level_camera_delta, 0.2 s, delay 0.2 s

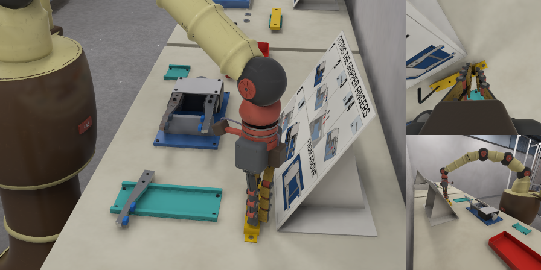R 94 652 820, 0 100 0, -52 0 -86, 9. Base. Camera 691, -1 50 86, 100 1 0

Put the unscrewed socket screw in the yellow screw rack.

R500503501500500500498 B500500500
